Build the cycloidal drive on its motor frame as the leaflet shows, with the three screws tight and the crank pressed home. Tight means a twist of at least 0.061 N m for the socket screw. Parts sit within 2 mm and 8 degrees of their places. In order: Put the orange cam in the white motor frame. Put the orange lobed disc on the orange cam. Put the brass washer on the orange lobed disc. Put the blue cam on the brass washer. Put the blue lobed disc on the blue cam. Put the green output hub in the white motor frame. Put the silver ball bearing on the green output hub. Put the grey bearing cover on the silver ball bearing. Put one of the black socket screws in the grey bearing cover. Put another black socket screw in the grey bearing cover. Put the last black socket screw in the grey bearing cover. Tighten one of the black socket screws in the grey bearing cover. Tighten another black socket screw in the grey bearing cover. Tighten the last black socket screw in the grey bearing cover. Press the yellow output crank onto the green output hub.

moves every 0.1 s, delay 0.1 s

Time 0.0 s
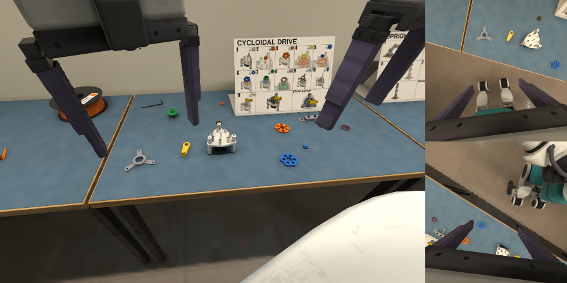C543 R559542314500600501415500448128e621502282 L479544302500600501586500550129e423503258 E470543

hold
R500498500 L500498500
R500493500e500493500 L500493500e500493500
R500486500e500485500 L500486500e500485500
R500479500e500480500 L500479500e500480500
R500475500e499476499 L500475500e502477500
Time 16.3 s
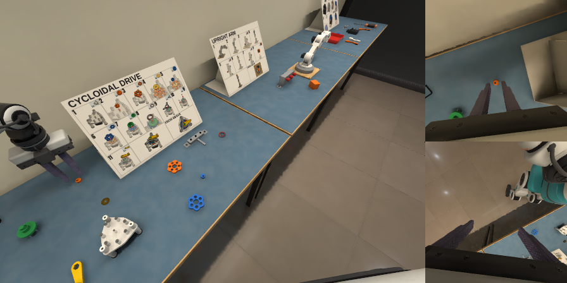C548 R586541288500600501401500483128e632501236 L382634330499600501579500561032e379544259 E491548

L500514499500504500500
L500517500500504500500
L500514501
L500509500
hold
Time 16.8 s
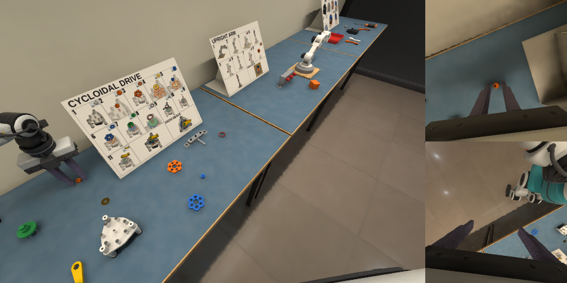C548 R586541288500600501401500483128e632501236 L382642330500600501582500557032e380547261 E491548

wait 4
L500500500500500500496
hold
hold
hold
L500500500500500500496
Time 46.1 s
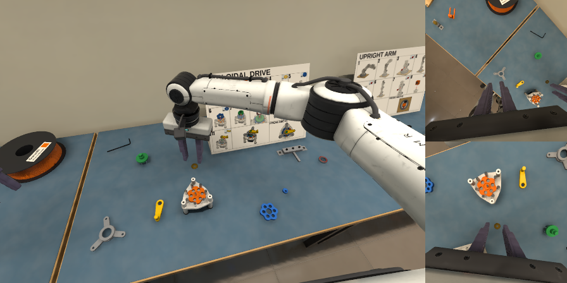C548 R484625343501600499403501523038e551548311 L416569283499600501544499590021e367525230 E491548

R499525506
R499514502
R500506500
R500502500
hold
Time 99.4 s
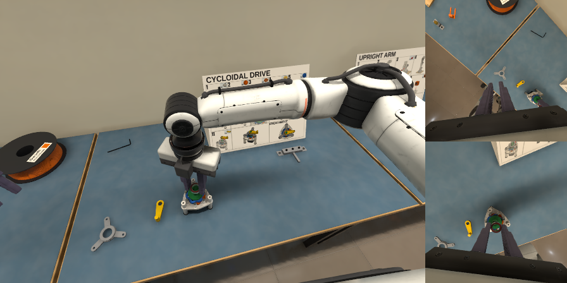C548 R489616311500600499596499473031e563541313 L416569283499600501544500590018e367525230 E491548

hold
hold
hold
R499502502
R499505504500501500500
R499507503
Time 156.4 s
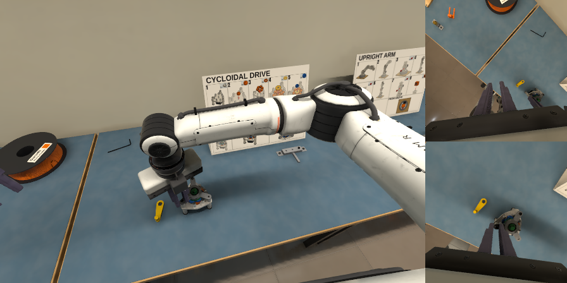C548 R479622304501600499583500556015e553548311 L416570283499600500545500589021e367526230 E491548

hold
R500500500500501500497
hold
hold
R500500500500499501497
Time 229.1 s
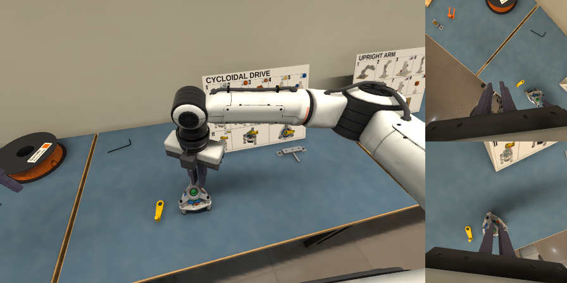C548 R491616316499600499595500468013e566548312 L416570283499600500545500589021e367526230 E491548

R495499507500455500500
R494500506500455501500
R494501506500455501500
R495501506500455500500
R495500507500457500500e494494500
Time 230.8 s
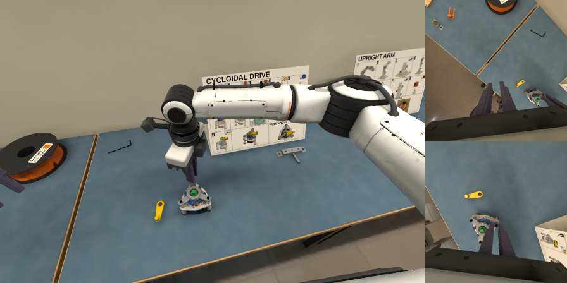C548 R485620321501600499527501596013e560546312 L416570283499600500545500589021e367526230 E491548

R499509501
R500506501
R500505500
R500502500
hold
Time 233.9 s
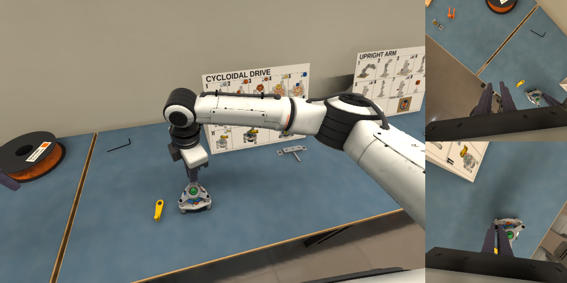C548 R486621323499600500552501414007e560553311 L416568283499600500545500589021e367525230 E491548

R500500500500556500500
R499500500500556500500e498505498
R499500500500556500500
R500500500500555500500
R500500500500555500500
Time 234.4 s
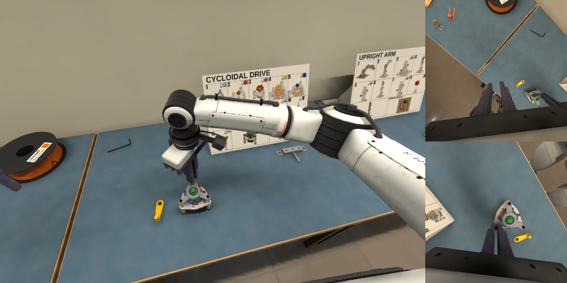C548 R486622322499600501443501418007e560558310 L416569283499600500545500589021e367525230 E491548

R500500500500556500500
R500500500500556500500e499508497
R500500500500555500500e499507497
R500500500500555500500e499509497
R500500500500556500500e498511496
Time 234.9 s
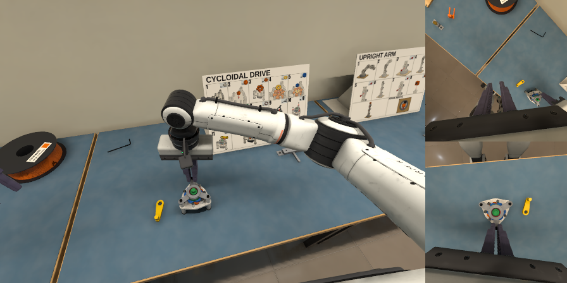C548 R486622322501600501400501497007e559563308 L416569283499600500545500589021e367525230 E491548

R500500500500556500500e498511495
R501500500500555500500
R501500500500555500500
R500500500500555500500
R500501499500543500500
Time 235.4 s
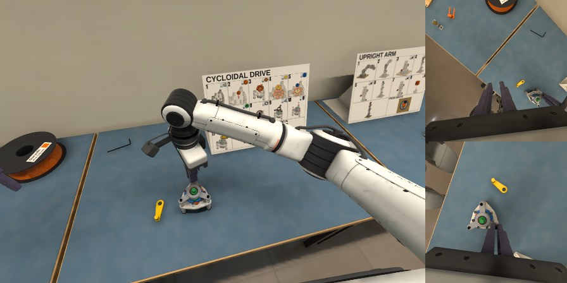C548 R485622322501600500448501585007e557569305 L416569283499600500545500589021e367525230 E491548

R500501499500521500500
hold
hold
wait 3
R500500499499499500506
hold
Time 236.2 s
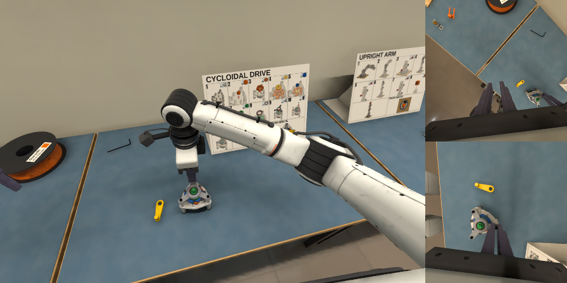C548 R485622322501600500485500599007e556572303 L416569283499600500545500589021e367525230 E491548

hold
hold
R500500500500496500500
R500500500500476500500e504492505
R500500500500454500500e506487507
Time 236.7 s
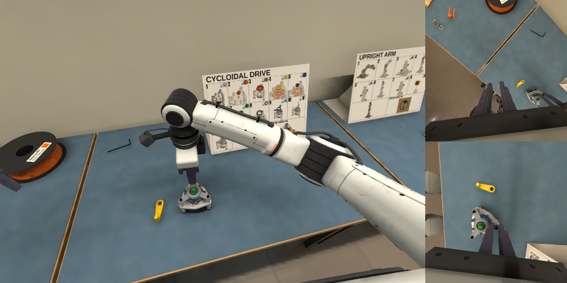C548 R485622322501600499482501598013e556572303 L416569283499600500545500589021e367525230 E491548

R500498500500443501500e505486507
R500496500500441501500e504486506
R500496500500441500500e503486506
R500497500500442500500e502487506
R500498500500442500500e503488505
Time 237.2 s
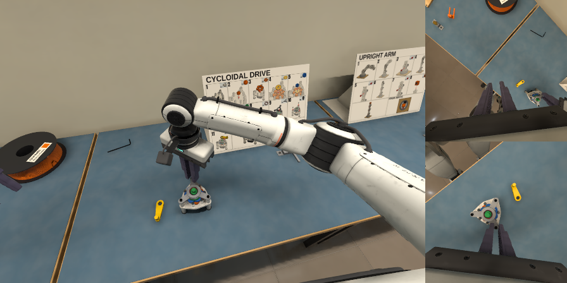C548 R486621321501600501408500538013e558565307 L416569283499600500545500589021e367525230 E491548

R500499500500441500500
R500500500500441500500
R500500500500442500500
R500500500500442500500
R500500500500441500500
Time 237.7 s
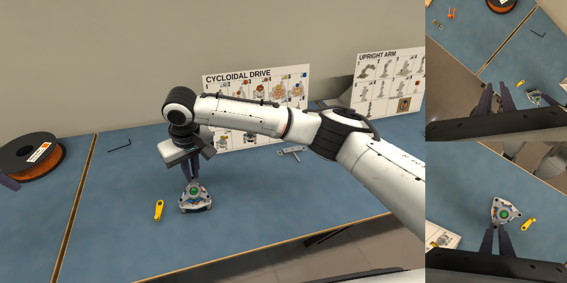C548 R486620322499600501417500444013e559559309 L416569283499600500545500589021e367525230 E491548

R500500500500441500500e501489503
R500500500500442500500e501489503
R500499501500442500500e500491503
R500500500500441500500e500492502
R500500500500441500500
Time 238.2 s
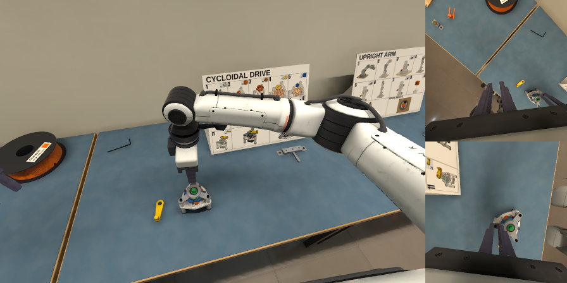C548 R486621322499600500513500401013e560554311 L416569283499600500545500589021e367526230 E491548

R500500500500442500500
R500500500500442500500
R500500500500441501500
R500500499500441501500
R500500500500441500500e500492502
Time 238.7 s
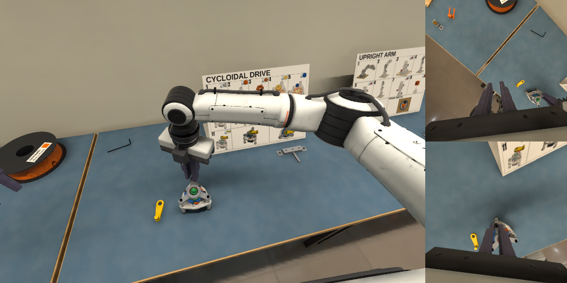C548 R485621322499600499597500477013e560551311 L416569283499600500545500589021e367525230 E491548

R500501500500441500500e499492502
R500502500500442500500e500495501
R500503500500442500500e500496500
R500503500500445501500e500497500
R500502500500466501500
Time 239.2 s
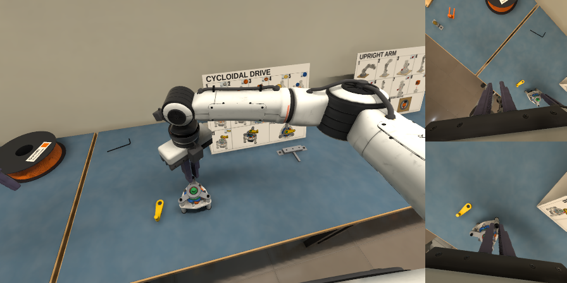C548 R485621322501600499564500577013e559548312 L416568283499600500545500589021e367525230 E491548

R500502500500488500500
hold
R500500500
hold
hold
R500499501500500500495
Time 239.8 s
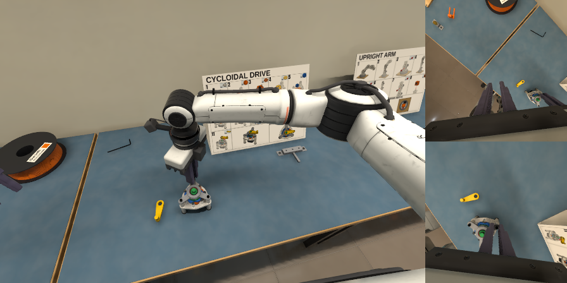C548 R485622322501600499538501593013e560548312 L416569283499600500545500589021e367526230 E491548

hold
R501500501500500500495
R501500501500504500500
R500500500500523500497
R500500500500543500500
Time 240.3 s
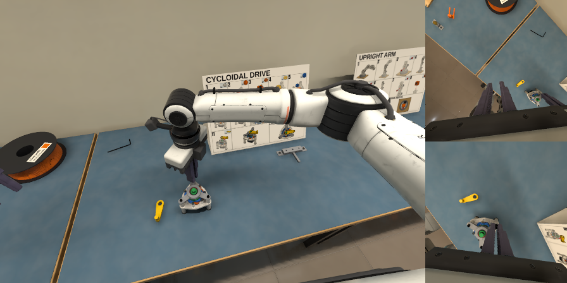C548 R485622322501600499544501590007e560548312 L416569283499600500545500589021e367526230 E491548

R500501500500552500500
R500501499500554500500e500503500
R500501499500555500500
R500501499500555500500
R499501499500554500500
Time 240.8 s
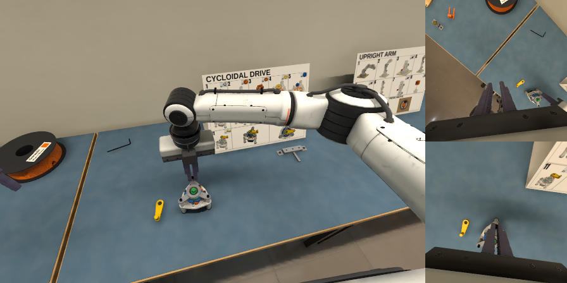C548 R485621323499600499599501513006e560549312 L416569283499600500545500589021e367525230 E491548

R499501500499554500500
R499501500499554500500
R499501500500555500500e500504499
R499501500500555500500
R499501500500554500500
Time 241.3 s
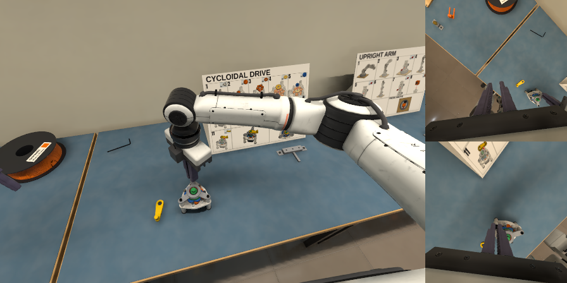C548 R486622323499600500562500422006e560553311 L416569283499600500545500589021e367525230 E491548

R499501500500554500500
R499501500500554501500
R499501500500554501500e499507498
R499501501500555500500e498506498
R499501501500555500500e497507498
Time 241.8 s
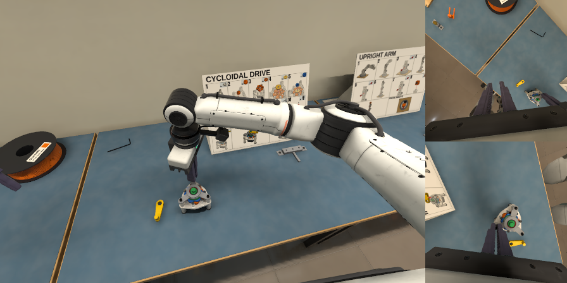C548 R486622323499600501466500406006e560557310 L416569283499600500545500589021e367525230 E491548

R499501501500555500500
R499501501500554500500
R499501501500554500500
R499501501500555501500
R500501501501555501500e500509496
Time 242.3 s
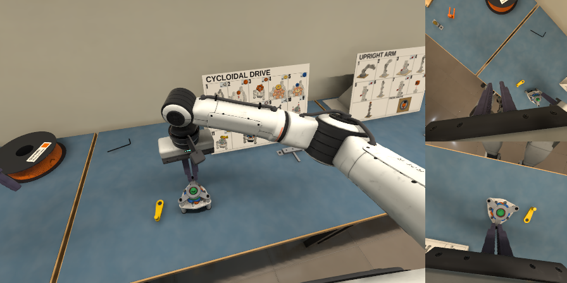C548 R486622322501600501402501480006e558562308 L416569283499600500545500589021e367525231 E491548

R500502501501554500500e499508496
R499502501500554500500e497510496
R500502501500555500500e497512495
R500502501500555501500e498513494
R500502500500554501500e498513493
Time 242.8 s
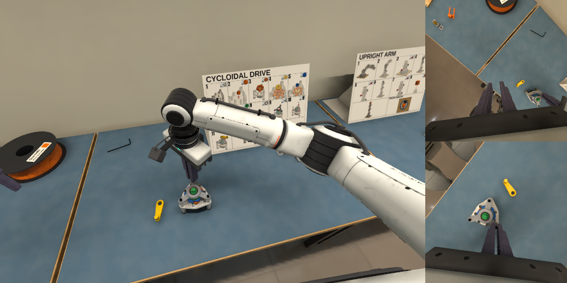C548 R486622322502600500432501574006e557567306 L416569283499600500545500589021e367525230 E491548

R500501500500550500500e497512494
R500501500500532500500
hold
hold
R500501500500500500500
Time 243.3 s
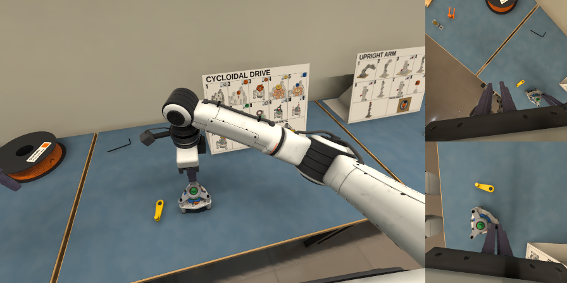C548 R485622322501600500485501599006e556572304 L416569283499600500545500589021e367525230 E491548

hold
hold
hold
hold
hold
R500501500500499500507
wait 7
R500500500500496500500
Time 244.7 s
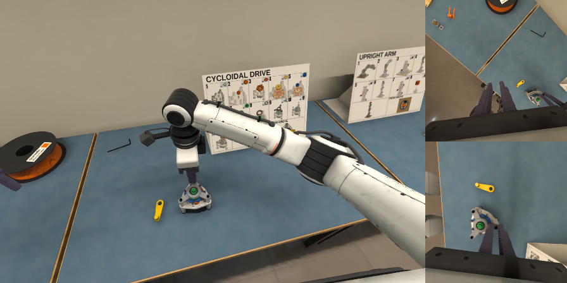C548 R485622322501600499485501599013e556572304 L416569283499600500545500589021e367525230 E491548

R500500500500476500500
R500500501500454500500
R500498501500443500500
R501496500500441500500e505484508
R500496500500441500500e505483507
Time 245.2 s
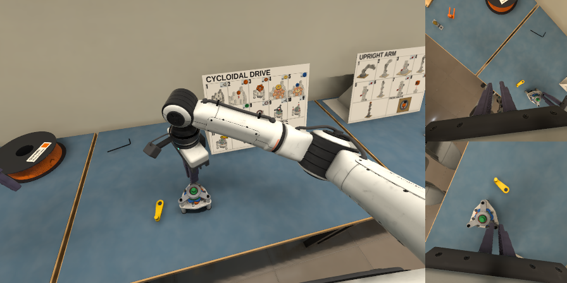C548 R486622322501600500433501575013e557568305 L416569283499600500545500589021e367525230 E491548

R500497500500442500500e504486506
R500498500500442500500e503488505
R500500500500441500500
R500500500500441500500
R500500500500442500500
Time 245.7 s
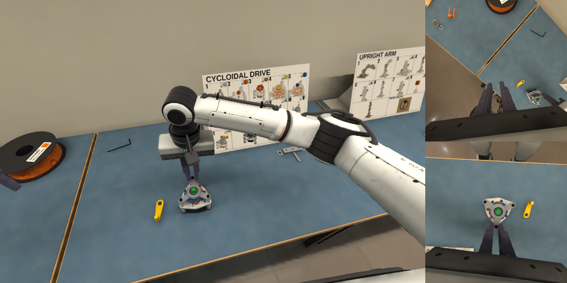C548 R486621322500600502403500474013e559561308 L416569283499600500545500589021e367525230 E491548

R500500500500442500500
R499500500500441500500
R500500500500441500500e500488503
R500500500500441500500
R500500500500441500500
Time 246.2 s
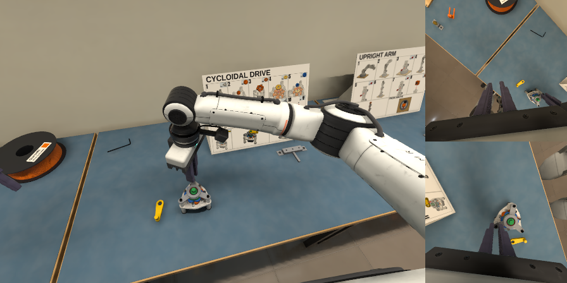C548 R486621323499600501469500405013e560556310 L416569283499600500545500589021e367525230 E491548

R500500499500442500500
R500499500500442500500
R500500500500441500500
R499500500500441500500
R499500500501441501500e500491503
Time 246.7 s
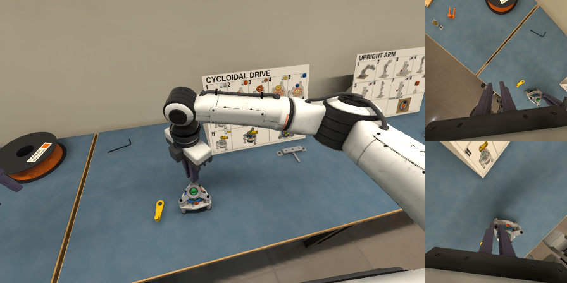C548 R486621323499600499571500429013e560553311 L416569283499600500545500589021e367526230 E491548

R500500500500441501500
R501500500500442500500
R500501501500442500500
R500502500500441500500
R500503500500441500500e500494501
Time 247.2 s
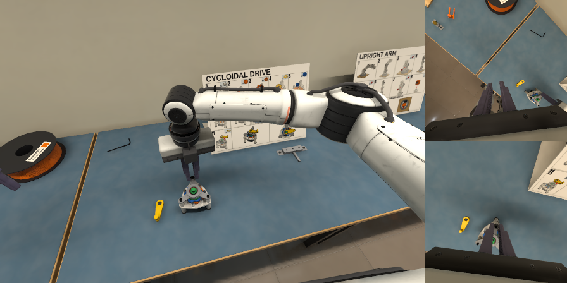C548 R485620323500600499595501532013e560549312 L416568283499600500545500589021e367525230 E491548

R500504500500445500500e500494501
R500502500500466500500
R500501500500488500500
hold
hold
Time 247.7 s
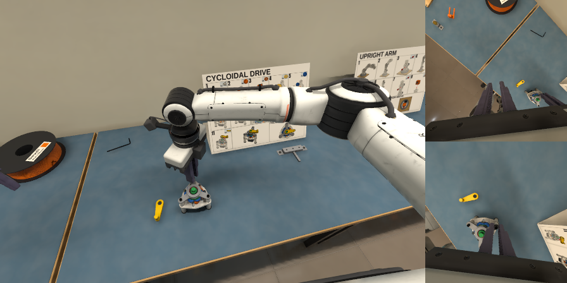C548 R485621322501600499538500592013e559547312 L416568283499600500545500589021e367525231 E491548

hold
R500500500500500500495
hold
R500500500500500500495
R500500500500501500496
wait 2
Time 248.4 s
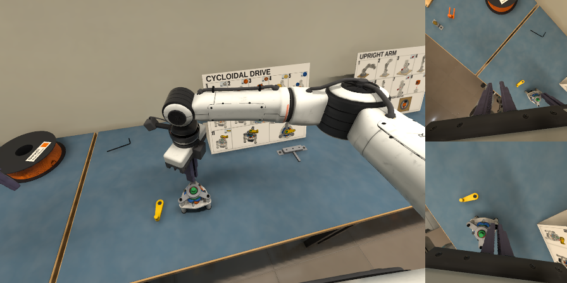C548 R485622322501600499538501592008e559547312 L416568283499600500545500589021e367525231 E491548

R500500500500500500497
hold
R500499500500512500500
R500499500500534500500
R500499500500549500500
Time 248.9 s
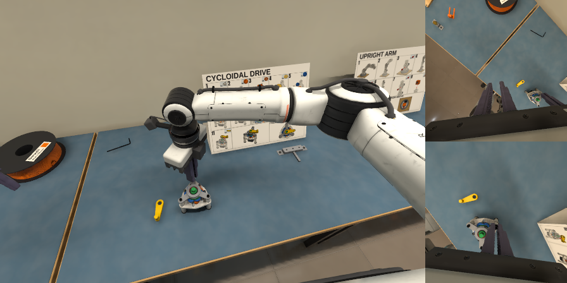C548 R485621322501600499545501589007e559547312 L416568283499600500545500589021e367525231 E491548

R500499500500554500500
R500499500500554500500
R500499500500554500500e501502499
R500499500500555500500e501501499
R500499500500555500500
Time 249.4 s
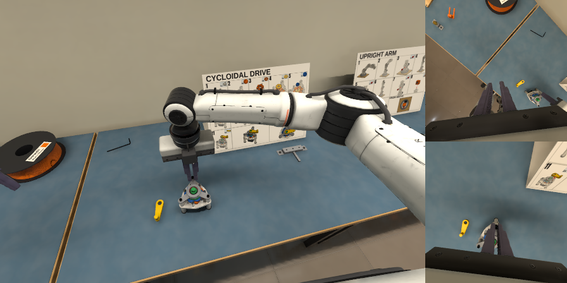C548 R485622323500600498599500513007e560550311 L416568283499600500545500589021e367525230 E491548

R500500500500554500500
R500500500500554500500
R500499499500555500500
R500499499500555500500e500504499
R500499500500554500500
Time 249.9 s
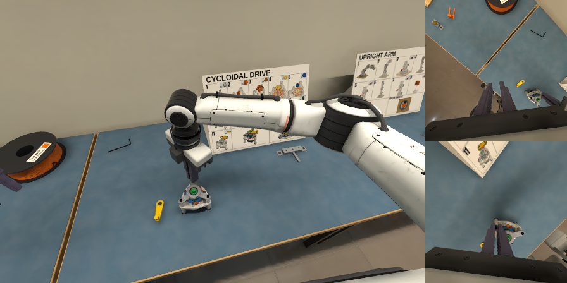C548 R486622323499600500562501422007e560555310 L416569283499600500545500589021e367525230 E491548

R500499500500554500500
R500499500500555500500
R500499500499555500500
R500499500499554500500e498506498
R500499499500554500500e499505499
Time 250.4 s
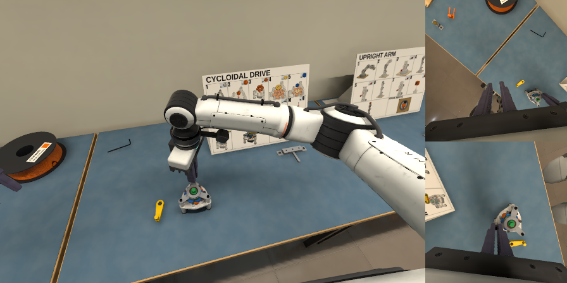C548 R486623323499600501465500406007e560559309 L416569283499600500545500589021e367525230 E491548

R500499499500555500500
R499500499500555500500
R499500500500554500500
R499500499500554500500
R500500500499555500500e498509496
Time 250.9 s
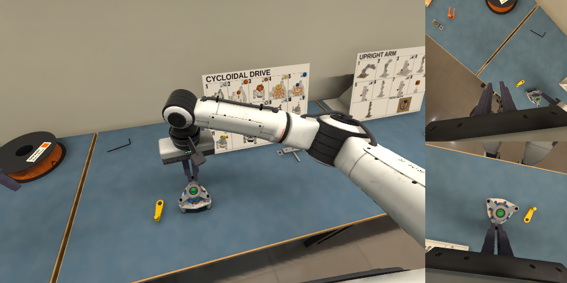C548 R486622322500600502402501481007e559563308 L416568283499600500545500589021e367525230 E491548

R500500500499555500500e498508496
R500500500500554500500e497510495
R500500500500554500500e497511495
R500500500500554500500e497511495
R500500500500554500500
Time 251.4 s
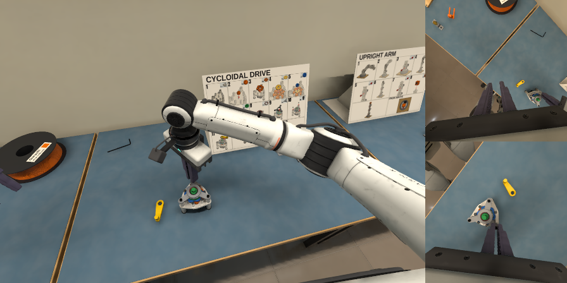C548 R486622322501600500433501574007e557568305 L416569283499600500545500589021e367525230 E491548

R500500500500542500500
R500500500500521500500
hold
hold
hold
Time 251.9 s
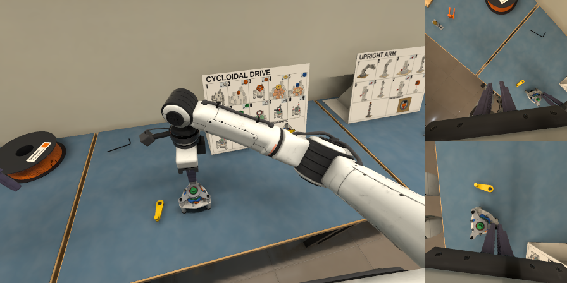C548 R485622322501600500486501599007e556572303 L416569283499600500545500589021e367525230 E491548

hold
R500500499500500500506
hold
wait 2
R500500500500496500500
R500500501500475500500
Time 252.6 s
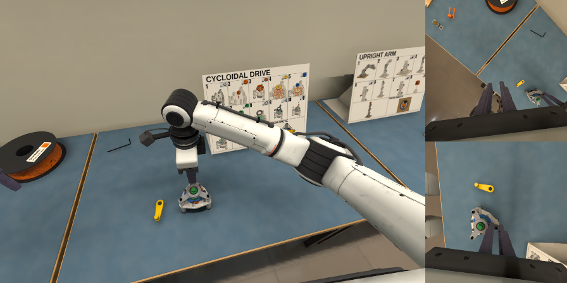C548 R485622322501600500486500599013e556572303 L416569283499600500545500589021e367525230 E491548

R501499501500454500500
R501498501500444500500e506485508
R500497500500442500500e505484508
R500496500500441500500e505485506
R500497500500441500500e504487505
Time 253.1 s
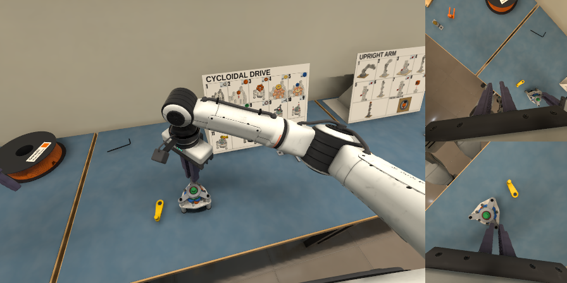C548 R486621322501600501420500559013e558567306 L416569283499600500545500589021e367525230 E491548

R500498500499442500500e503488505
R500500500499442500500e503490504
R500500500500442500500e503490504
R500500499500442500500e502490503
R500500500500441500500e502490503
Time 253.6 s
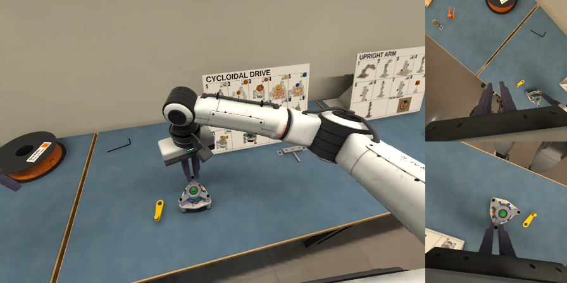C548 R486621322500600501416500446013e559560309 L416569283499600500545500589021e367525230 E491548

R500500500500441500500
R500500500500442500500
R500500500500442500500
R500500500500442500500
R500500500500441500500
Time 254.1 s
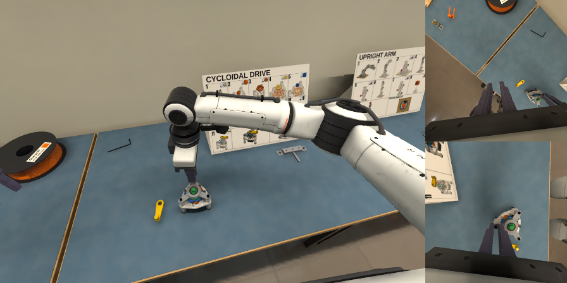C548 R486621323499600500500500400013e560556310 L416569283499600500545500589021e367525230 E491548

R500501500500441501500e501491502
R500502500500442501500e501491502
R500503500500442500500e500494502
R500504500501446500500e499496501
R499502500500466500500
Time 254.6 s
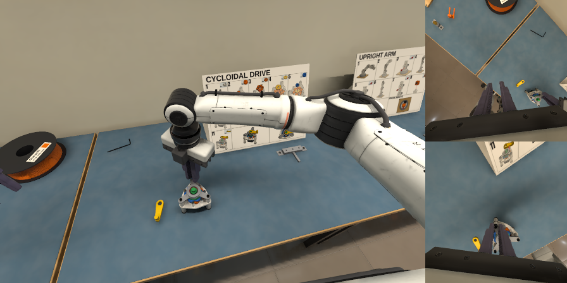C548 R486622323499600499589500454013e560552311 L416569283499600500545500589021e367525230 E491548

R500501500500487500500
hold
hold
hold
R500500500500501500495
hold
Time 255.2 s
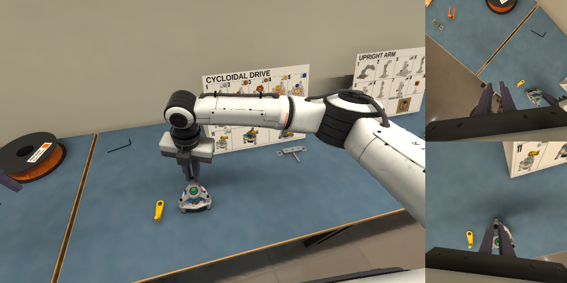C548 R485623323499600499599500483013e560552311 L416569283499600500545500589021e367526230 E491548

R500500500500500500495
hold
R500500499500500500497
hold
hold
